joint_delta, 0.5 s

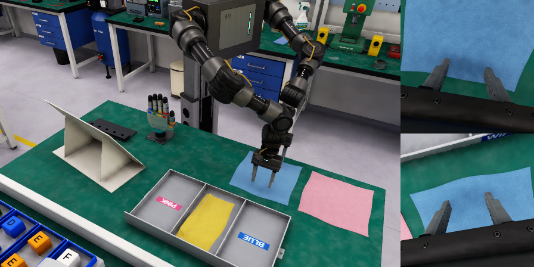R joints 76 17 -114 69 -67 -15 32, 577 -253 45, 10 -24 -97, -92 -39 0, 60. L joints 72 -8 -112 66 -50 -10 96, 506 -89 40, 10 -23 -97, -92 -39 0, 62. Torso joints 887. Base. Camera 1089 -1014 924, -62 52 -59, 64 77 1

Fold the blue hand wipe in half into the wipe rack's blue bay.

R478492492471523497490500 L487491478470523514478498 B500500500
